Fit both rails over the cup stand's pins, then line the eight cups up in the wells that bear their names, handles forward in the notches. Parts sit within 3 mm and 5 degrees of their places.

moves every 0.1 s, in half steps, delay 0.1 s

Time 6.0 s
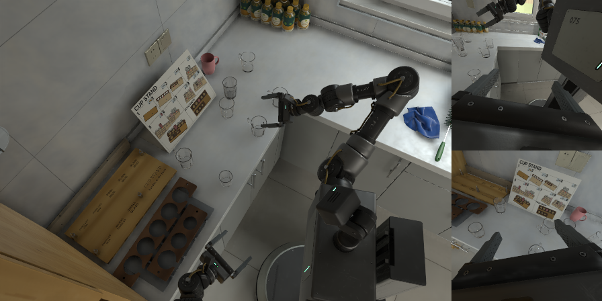C560 R528794463414546522505464593110e644734445 L501799327567527569569511428110e477809226

hold
R500496500 L500496500
R500484500e500484500 L500484500e500484500
R500468500e500468500 L500468500e500468500
R500452500e501454498 L500452500e500454500
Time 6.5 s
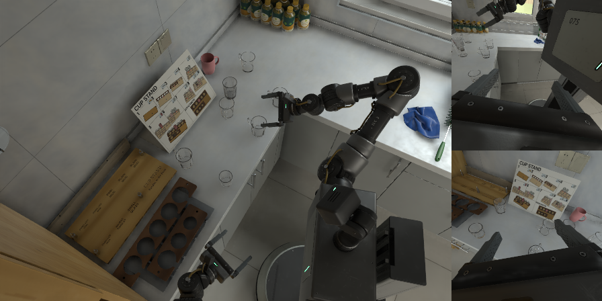C560 R528792463414546522505464593110e644733445 L501796327567527569569511428110e477808226

R501446498e500450494 L500446500e498452501
R501452498e501452496 L500450500e498454501
R500458500e500458500 L501458498e500458500
R500456500e500456500 L500458500e500458500
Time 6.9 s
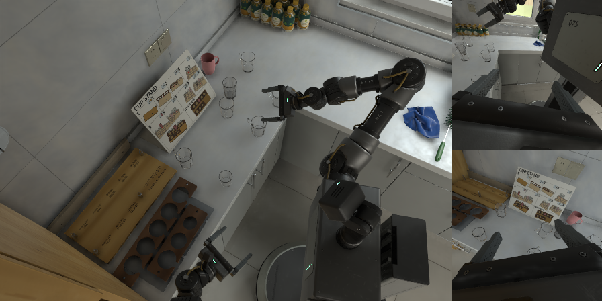C560 R528782463414546522505464593110e644724444 L501786327567527569569511428110e477798226

R500456500e500456500 L500458500e500458500
R500456500e500458500 L500456500e500458500
R500458500e499460502 L501458498e500458500
R500458500e500458500 L500458500e500456500
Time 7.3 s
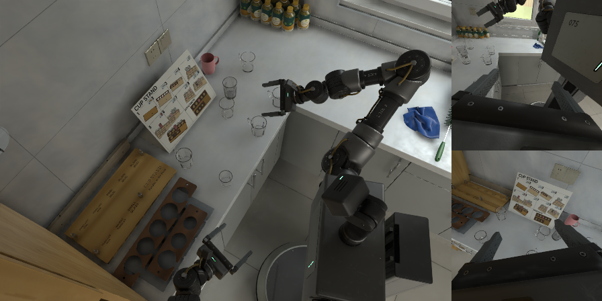C560 R528773463414546522505464593110e644715444 L501777327567527569569511428110e477790226

R500462500e499460502 L500462500e501460498
R500472500e500470508 L500472500e502466499
hold
hold
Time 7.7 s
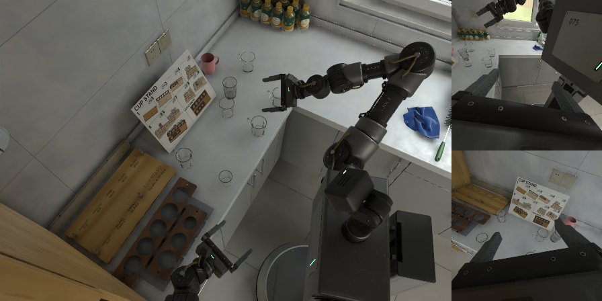C560 R528766463414546522505464593110e644707445 L501771326567527569569511428110e477782226

hold
R500498500
hold
hold
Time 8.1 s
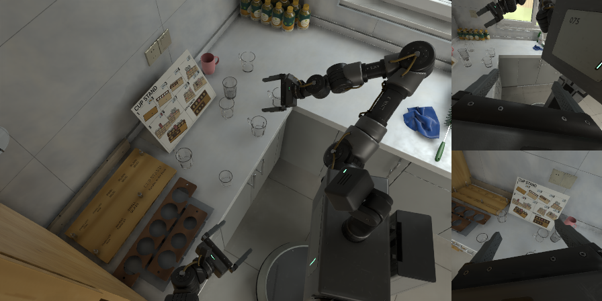C560 R528767463414546522505464593110e644707445 L501771327567527569569511428110e477781226

L498506501498496499500
L491516502496490501500
L482530503490482499500
L477542501486476498500
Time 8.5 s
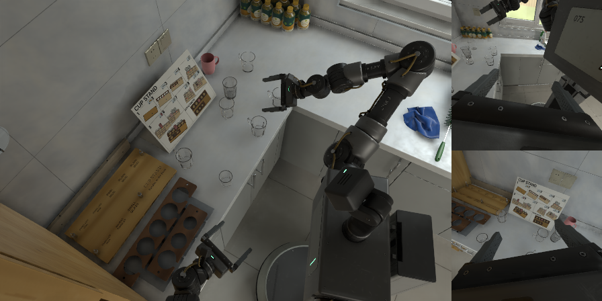C560 R528767463414546522505464593110e644707445 L500773327564529571572510431110e478782225

L470552501484470497500
L468556501482466497500
L467558498480464496500
L468558496480466496500
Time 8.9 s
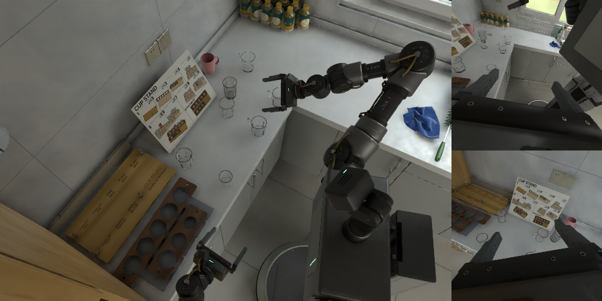C560 R528767463414546522505464593110e644707445 L493785327546538580587499450110e482786219

L469558493481466494500
L471556491481466492500
L472556489480464492500
L472554489480464492500
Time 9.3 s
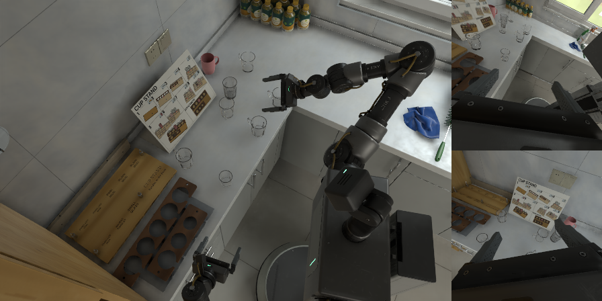C560 R528767463414546522505464593110e644707445 L488795326531545584595490470110e485789215

L474554488482466490500
L476552489483466488500
L479552487483466487500
L479548485483466487500
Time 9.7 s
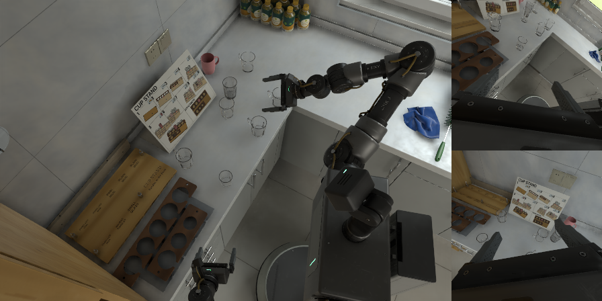C560 R528767463414546522505464593110e644707445 L483806324514555583598480496110e488791212

L481550486483466487500
L483548487483466487500
L487548488484466485500
L489546488484466485500
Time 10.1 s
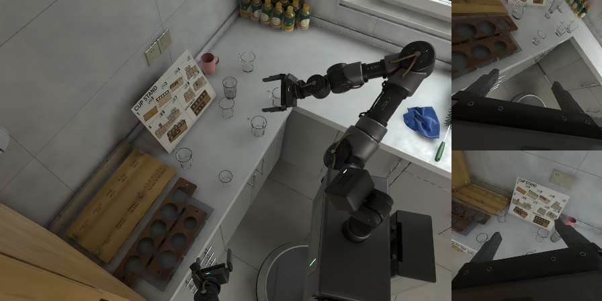C560 R528767463414546522505464593110e644707445 L479816321501563577593472522110e490793211

L488546490486466485500
L490546491486466483500
L492544491486466483500
L492542491486466483500
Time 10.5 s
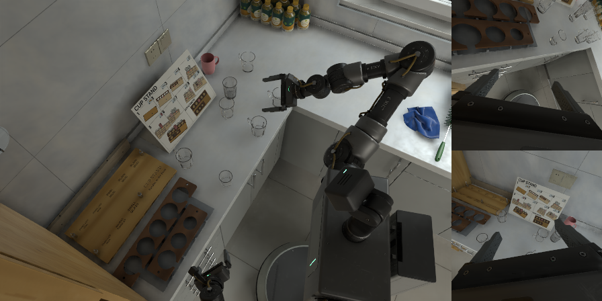C560 R528767463414546522505464593110e644707445 L477826319491571570581465546110e490796213

L492542493484466485500e480484517
L492542493484466485500e475472522
L490540493484466485500e470464524
L490538493483464487500e466460529
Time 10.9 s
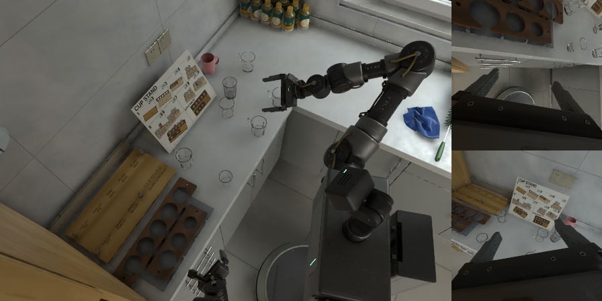C560 R528767463414546522505464593110e644707445 L475835317484579559563462568110e487794217

L485534493483464488500e462452536
L482532490481466492500e459446544
L473528486480466496500e460442549
L465522483480466498500e461436553
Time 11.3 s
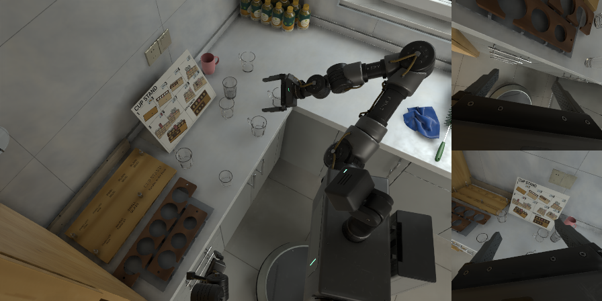C560 R528767463414546522505464593110e644707445 L472842316478587544542468585110e480785224

L458514479479464502500e462430557
L452506473479464506500e467424561
L444496471480466511500e471420560
L439486467481468515500e477416562
